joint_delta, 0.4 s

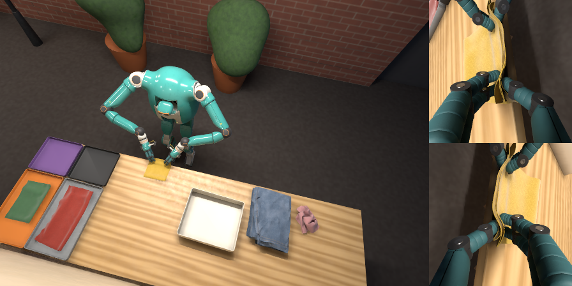R joints 52 49 -70 116 -155 46 -110, 453 -33 826, 53 50 -69, 72 17 67, 0, tips 0 -9 146, 12 6 147, -12 7 147. L joints 44 54 -61 118 -150 44 -120, 451 80 826, 53 -50 -69, -72 16 -67, 0, tips 0 10 147, 12 -7 148, -12 -6 147. Torso joints 486. Base. Camera 1102 514 2483, -48 -6 -87, -23 97 5

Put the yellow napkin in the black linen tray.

R560523510509587512484500t500515493i500488495m500489495 L565521509505589521487500t500471482i500523488m500522488 B500500500
